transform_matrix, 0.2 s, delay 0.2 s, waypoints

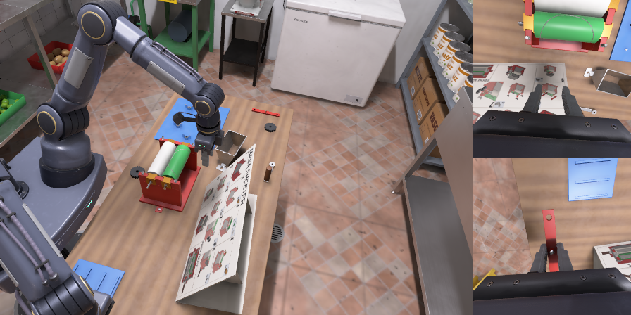R 445 -269 172, 1 0 -100, -5 100 0, 17. L 500 260 214, 0 0 -100, -4 100 0, 36. Base. Camera 708 -362 933, -13 67 -73, 96 27 8
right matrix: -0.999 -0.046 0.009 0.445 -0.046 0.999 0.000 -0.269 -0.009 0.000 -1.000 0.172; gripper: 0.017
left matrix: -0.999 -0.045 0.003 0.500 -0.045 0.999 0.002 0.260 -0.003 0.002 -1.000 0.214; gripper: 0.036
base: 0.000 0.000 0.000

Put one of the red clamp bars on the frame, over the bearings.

right matrix: -0.999 -0.053 0.003 0.419 -0.053 0.999 -0.001 -0.264 -0.003 -0.001 -1.000 0.184; gripper: 0.000
left matrix: -0.999 -0.053 0.004 0.500 -0.053 0.999 0.002 0.260 -0.004 0.001 -1.000 0.214
